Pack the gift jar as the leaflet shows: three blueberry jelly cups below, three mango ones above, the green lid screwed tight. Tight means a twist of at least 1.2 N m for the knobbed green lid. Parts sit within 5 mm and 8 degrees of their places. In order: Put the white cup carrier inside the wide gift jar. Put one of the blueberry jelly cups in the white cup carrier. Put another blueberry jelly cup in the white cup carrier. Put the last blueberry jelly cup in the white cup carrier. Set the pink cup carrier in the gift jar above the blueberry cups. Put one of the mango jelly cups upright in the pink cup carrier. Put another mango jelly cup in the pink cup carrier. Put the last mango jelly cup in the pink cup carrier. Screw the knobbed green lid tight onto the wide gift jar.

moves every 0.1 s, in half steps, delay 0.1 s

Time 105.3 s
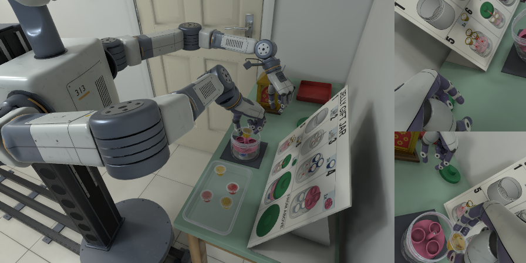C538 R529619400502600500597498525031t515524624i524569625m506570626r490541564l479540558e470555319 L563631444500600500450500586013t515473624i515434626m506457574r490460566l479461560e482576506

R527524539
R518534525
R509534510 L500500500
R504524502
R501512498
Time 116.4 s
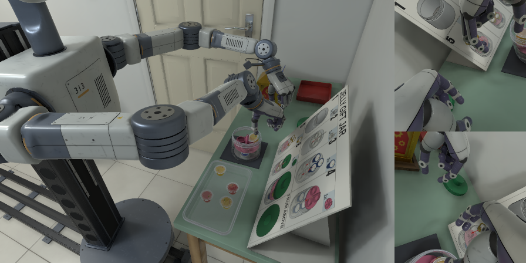C538 R544628410502600501596498529055t515512624i524582625m507582626r490541566l478540559e474568333 L563631444500600500450500586013t515473624i515434626m506457574r490460566l479461560e482575506

R494498498
R494498498
R496500500
hold
hold
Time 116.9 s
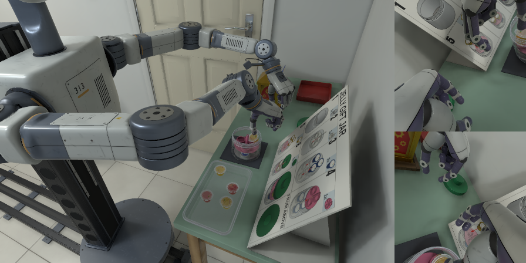C538 R543628410502600501596498529056t515511624i524582625m507582626r490541566l478540559e474568332 L563631444500600500450500586013t515473624i515434626m506457574r490460566l479461560e482575506

hold
R504498502
R507494503
R509494504
R509496504e503514508
R509500504
Re501522507
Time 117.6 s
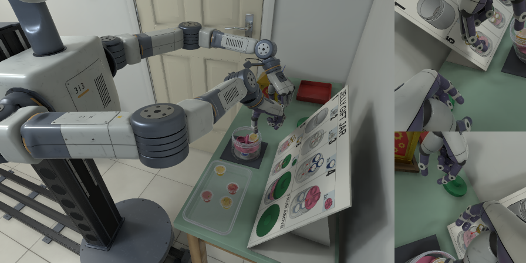C538 R545627410502600501596498529056t515511624i524582625m507582626r490541566l478540559e475570334 L563631444500600500450500586013t515473624i515434626m506457574r490460566l479461560e483575506

R504502502
hold
hold
hold
Re500506500
R500502500e500518500
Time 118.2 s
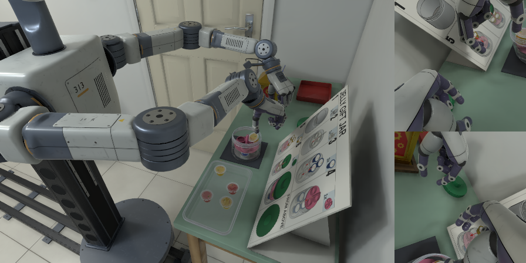C538 R546628411502600501596498529056t515511624i524582625m507582626r490541566l478540559e475571334 L563631444500600500450500586013t515473624i515434626m506457574r490460566l479461560e483575506

R500504500
R501506498e500520500
R500504500
R500504500
R500502500
